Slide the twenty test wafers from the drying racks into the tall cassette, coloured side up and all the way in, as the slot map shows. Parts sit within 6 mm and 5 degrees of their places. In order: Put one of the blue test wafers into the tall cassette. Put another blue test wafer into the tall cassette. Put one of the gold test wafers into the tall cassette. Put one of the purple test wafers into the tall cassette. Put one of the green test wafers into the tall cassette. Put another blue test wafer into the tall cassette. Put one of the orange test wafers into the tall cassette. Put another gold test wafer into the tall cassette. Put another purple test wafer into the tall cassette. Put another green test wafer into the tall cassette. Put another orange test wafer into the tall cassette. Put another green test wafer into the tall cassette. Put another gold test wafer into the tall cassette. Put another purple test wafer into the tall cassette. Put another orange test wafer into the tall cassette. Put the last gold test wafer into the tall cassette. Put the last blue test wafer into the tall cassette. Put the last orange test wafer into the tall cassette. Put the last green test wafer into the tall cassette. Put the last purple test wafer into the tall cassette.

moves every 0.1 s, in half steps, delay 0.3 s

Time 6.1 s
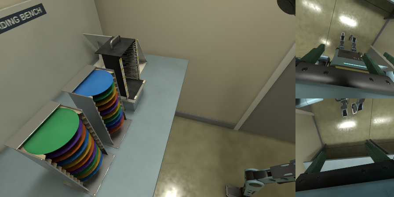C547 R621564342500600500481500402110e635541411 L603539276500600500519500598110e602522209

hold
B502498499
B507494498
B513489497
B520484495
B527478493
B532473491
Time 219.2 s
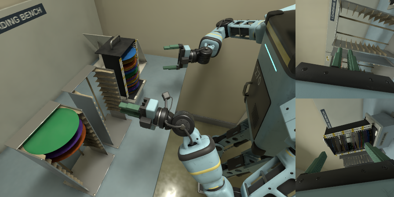C547 R517611426400500493500600500110e617602492 L471603330405500531500600500016e565643262

L459500404
L450500419
L442504441
L443502472
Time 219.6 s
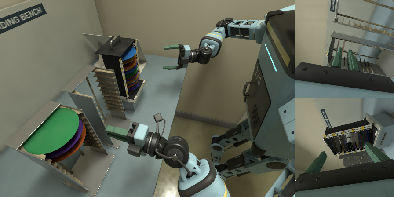C547 R517611426400500493500600500110e617602492 L464604311405500531500600500016e569637249

L449502497
L453502511
L459502517
L468498512
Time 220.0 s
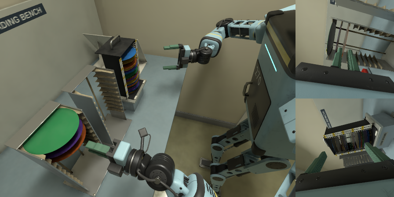C547 R517611426400500493500600500110e617602492 L452604301405499531500600500016e567629242

L477498507
hold
L498500501
hold
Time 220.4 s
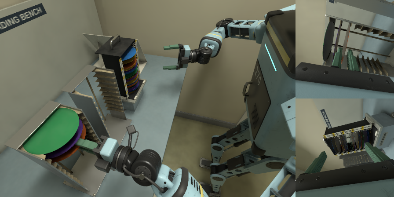C547 R517611426400500493500600500110e617602492 L444605304405500531500600500016e559628248

hold
L500500500500500500484
hold
hold
hold
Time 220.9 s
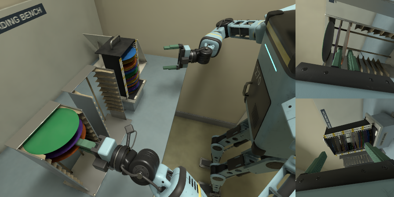C547 R517611426400500493500600500110e617602492 L443605304405500531500600500012e558628248

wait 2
L508498498
L515496495
L528496489
L541496485
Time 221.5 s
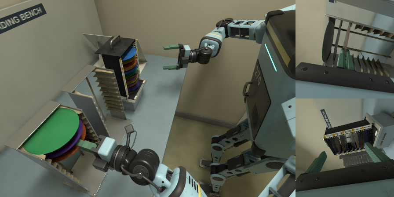C547 R517611426400500493500600500110e617602492 L443604304405500531500600500000e559628248

L550500484
L553500483
L561502481e552508473
L567502481
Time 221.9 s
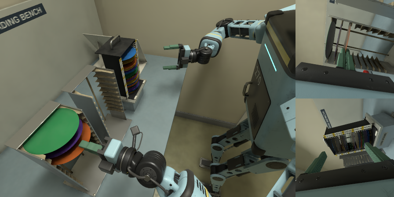C547 R517611426400500493500600500110e617602492 L451604301405500531500600500001e565628242

L574502481
L576500482
L577500497
L574500521
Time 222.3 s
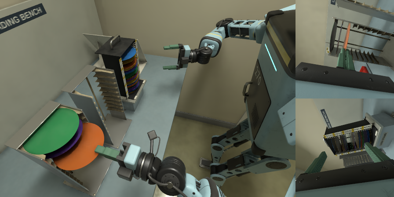C547 R517611426400500493500600500110e617602492 L464604297405500531500600500000e578629236

L560500550
L547500575
L537498591
L532494597e465554576
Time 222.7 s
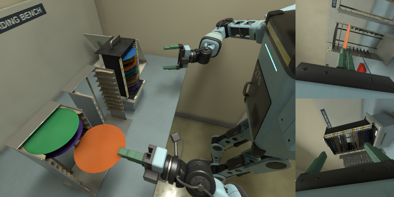C547 R517611426400500493500600500110e617602492 L479604297405500531500600500000e587631234

L530494602
L530494604
L532492603
L534490601
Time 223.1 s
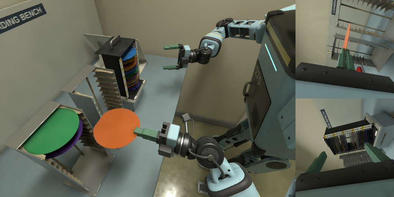C547 R517611426400500493500600500110e617602492 L489604318405500531500600500000e581644252

L533490599
L535492598
L534494601
L532492603
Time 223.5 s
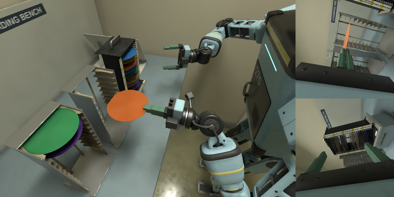C547 R517611426400500493500600500110e617602492 L496602340405500531500600500000e575653274

L530490604
L530490604
L532492601
L533496599
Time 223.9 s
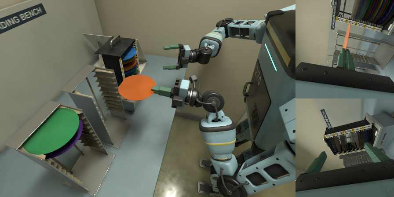C547 R517611426400500493500600500110e617602492 L503600362405500531500600500000e574655297

L526500595
L512500591
L487498578
L463498562
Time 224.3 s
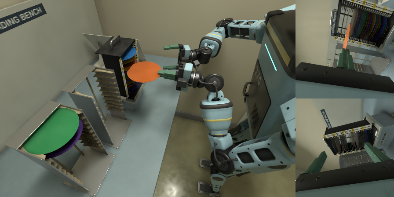C547 R517611426400500493500600500110e617602492 L510599384405500531500600500000e576654317

L449498539
L450498522
L463500509
L478500505
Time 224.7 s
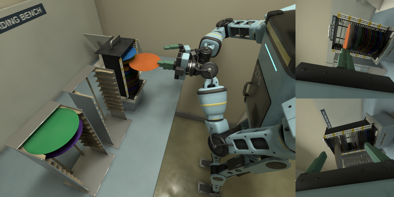C547 R517611426400500493500600500110e617602492 L507598398405500530500600500000e574650326

L490500503
L496500501
hold
hold
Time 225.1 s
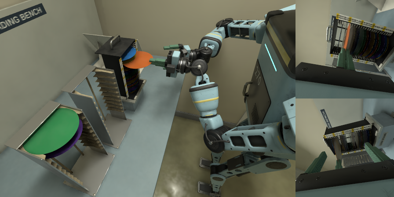C547 R517611426400500493500600500110e617602492 L498598402405500531500600500000e570647328

L496500499
L490502501
L482504503
L475504506
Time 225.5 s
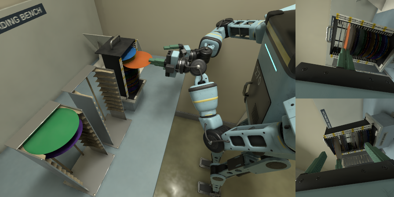C547 R517611426400500493500600500110e617602492 L498598402405500531500600500000e570647328

L469500508
L466500511
L466498513
L466500511
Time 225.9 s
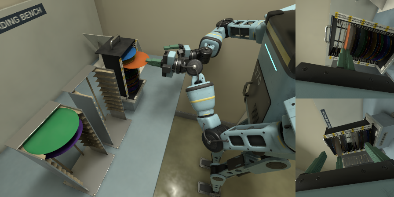C547 R517611426400500493500600500110e617602492 L494599403405500531500600500000e568646328

L469502508
L475502506
L483500505
L491500505
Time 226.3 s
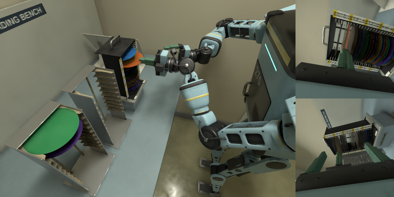C547 R517611426400500493500600500110e617602492 L485599406405500531500600500000e564642330

L497500503
L498500501
hold
hold
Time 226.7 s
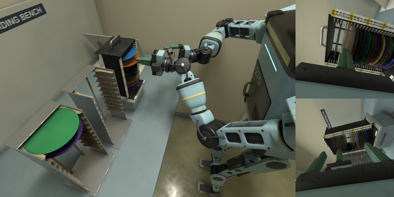C547 R517611426400500493500600500110e617602492 L483599406405500531500600500000e562641331

L500500500500500500514
L500500500500500500510
hold
hold
hold
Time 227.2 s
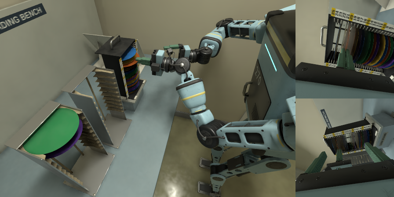C547 R517611426400500493500600500110e617602492 L483599406405500531500600500006e562641331

hold
L508500498
L515500493
L522500491
L525500492
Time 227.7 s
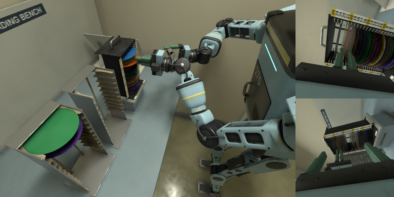C547 R517611426400500493500600500110e617602492 L483599406405500531500600500010e563641330

L520500496
L512500498500500500496
L506496500
L501492502
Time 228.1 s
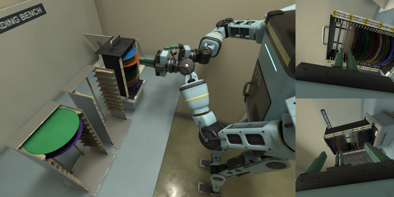C547 R517611426400500493500600500110e617602492 L488599405405500531500600500010e565643329

hold
hold
hold
L498500501
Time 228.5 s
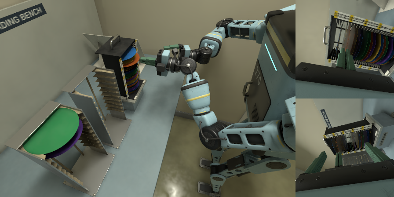C547 R517611426400500493500600500110e617602492 L489598405405500531500600500002e565643330

L494500502
L491500505
L485500507
L481500506
L480500504
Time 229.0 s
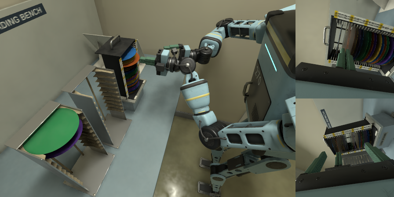C547 R517611426400500493500600500110e617602492 L488598405405500531500600500002e565643330

L483500505
L485502507
L490502507
L493500504
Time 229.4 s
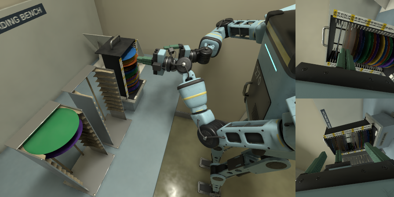C547 R517611426400500493500600500110e617602492 L483598407405500531500600500002e563641331

hold
hold
hold
L508500498
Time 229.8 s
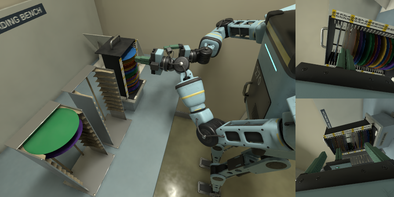C547 R517611426400500493500600500110e617602492 L482598408405500531500600500002e562640332

L518500492
L537500484
L550498472500500500514
L543498444
L522500418e506530439
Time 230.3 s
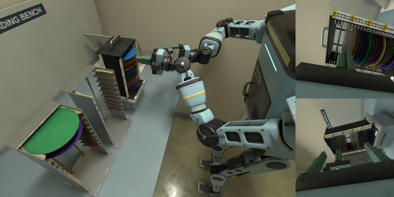C547 R517611426400500493500600500110e617602492 L484598406405500531500600500002e564642330

L493500404
L471498400
L462494399
L462490399
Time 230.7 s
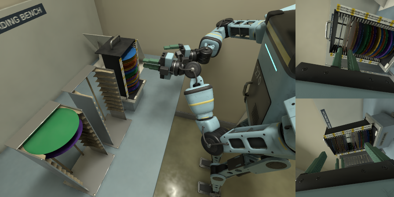C547 R517611426400500493500600500110e617602492 L492598393405500531500600500016e566648319

L466488398
L470486398
L469486401
L466488404
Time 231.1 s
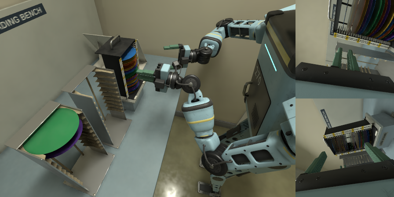C547 R517611426400500493500600500110e617602492 L485597374405500531500600500016e563649306

L468490403
L469492401
L471488400
L471486400
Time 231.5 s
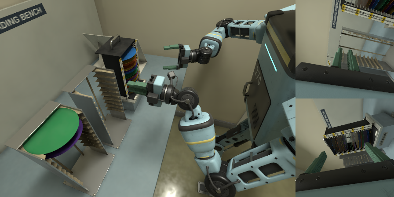C547 R517611426400500493500600500110e617602492 L477594350405500531500600500016e559647283

L469488401
L464494400
L462498399
L461498401e521462428
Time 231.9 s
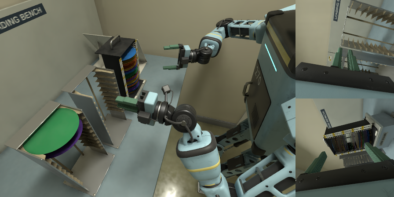C547 R517611426400500493500600500110e617602492 L471591328405500531500600500016e561640263

L452498414
L442498434
L440500469
L442500497
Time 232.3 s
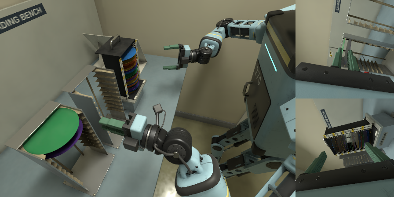C547 R517611426400500493500600500110e617602492 L463591307405500531500600500016e564632247

L448502514
L455502516
L466502513
L480500509
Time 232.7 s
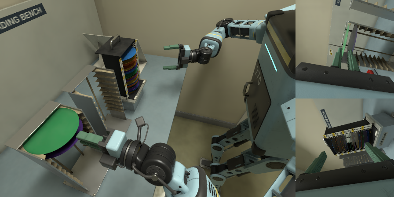C547 R517611426400500493500600500110e617602492 L450590301405500531500600500016e558627248

L490500503
hold
hold
L501500502500500500484
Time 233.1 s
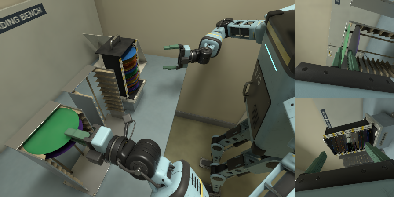C547 R517611426400500493500600500110e617602492 L443591304405500531500600500016e554626251

hold
hold
hold
hold
hold
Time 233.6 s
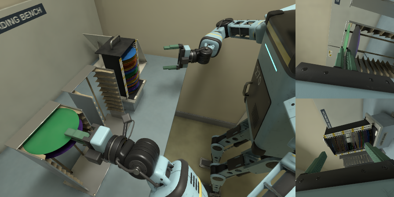C547 R517611426400500493500600500110e617602492 L443591304405500531500600500000e554626251

L508498498
L517496495
L531496490
L540496487e528510481
L546496486
